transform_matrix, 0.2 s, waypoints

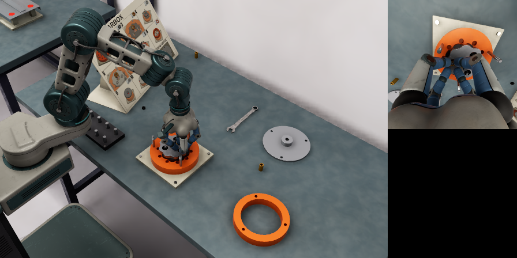R 399 -358 947, 0 0 -100, 60 80 0, 15, tips 0 -17 157, 18 0 157, 0 17 157, -17 0 157. Base. Camera -260 -983 1966, 52 45 -72, 66 -75 0
matrix: -0.801 0.598 0.005 0.399 0.598 0.801 0.001 -0.358 -0.003 0.003 -1.000 0.947; gripper: 0.015; thumb: 0.000 -0.017 0.157; index: 0.018 0.000 0.157; middle: 0.000 0.017 0.157; ring: -0.017 0.000 0.157
base: 0.000 0.000 0.000

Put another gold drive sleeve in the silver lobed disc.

matrix: -0.801 0.598 0.004 0.405 0.598 0.801 0.002 -0.354 -0.002 0.004 -1.000 0.975; gripper: 0.028; thumb: 0.000 -0.024 0.157; index: 0.024 0.000 0.157; middle: 0.000 0.024 0.157; ring: -0.024 0.000 0.157
